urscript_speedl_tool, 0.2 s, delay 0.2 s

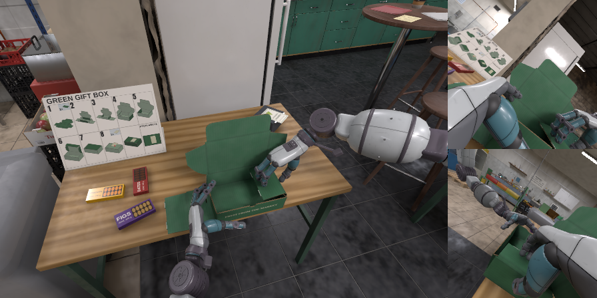R 165 640 528, -22 97 -7, -92 -23 -31, 56, tips 21 20 153, 30 96 155, 6 96 155. L -9 649 445, 72 11 68, 63 29 -72, 119, tips 24 38 140, 30 -129 154, 0 -134 152. Base. Camera 1505, -1 68 73, 100 1 0

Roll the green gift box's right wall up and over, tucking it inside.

speedl(in_tool([0.000, 0.000, 0.000, 0.00, 0.00, 0.00]), a=5) # right
rq_move(138) # right
set_thumb([0.000, 0.000, 0.000]) # right
set_index([0.000, 0.000, 0.000]) # right
set_middle([0.000, 0.000, 0.000]) # right
speedl(in_tool([0.002, -0.007, 0.039, 0.58, -0.16, -0.08]), a=5) # left
rq_move(0) # left
set_thumb([0.000, 0.000, 0.000]) # left
set_index([0.000, 0.000, 0.000]) # left
set_middle([0.022, 0.004, -0.003]) # left
set_base([0.000, 0.000, 0.00])
